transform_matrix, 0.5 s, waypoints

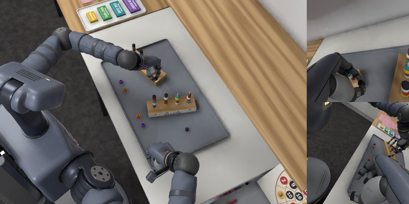R 275 -259 199, -18 8 -98, 25 97 3, 13, tips 15 27 124, 15 67 125, 6 43 74, -10 40 66, -22 39 60. L 572 38 131, 5 -19 -98, -98 -18 -2, 3, tips 15 -33 124, 16 -58 125, 7 -45 63, -10 -41 56, -22 -41 51. Camera -8 -575 1301, 35 38 -85, 73 -68 -1
right matrix: -0.951 0.253 -0.175 0.275 0.242 0.967 0.080 -0.259 0.190 0.034 -0.981 0.199; gripper: 0.013; thumb: 0.015 0.027 0.124; index: 0.015 0.067 0.125; middle: 0.006 0.043 0.074; ring: -0.010 0.040 0.066; little: -0.022 0.039 0.060
left matrix: 0.175 -0.983 0.054 0.572 -0.966 -0.182 -0.185 0.038 0.192 -0.020 -0.981 0.131; gripper: 0.003; thumb: 0.015 -0.033 0.124; index: 0.016 -0.058 0.125; middle: 0.007 -0.045 0.063; ring: -0.010 -0.041 0.056; little: -0.022 -0.041 0.051

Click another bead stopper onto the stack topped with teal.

right matrix: -0.952 0.251 -0.175 0.275 0.240 0.967 0.083 -0.259 0.190 0.037 -0.981 0.199; middle: 0.006 0.044 0.075; little: -0.021 0.039 0.060
left matrix: 0.173 -0.983 0.064 0.585 -0.966 -0.182 -0.182 -0.063 0.190 -0.031 -0.981 0.153; gripper: 0.000; thumb: 0.016 -0.044 0.121; index: 0.018 -0.048 0.122; middle: 0.007 -0.044 0.064; ring: -0.010 -0.043 0.056; little: -0.022 -0.042 0.051
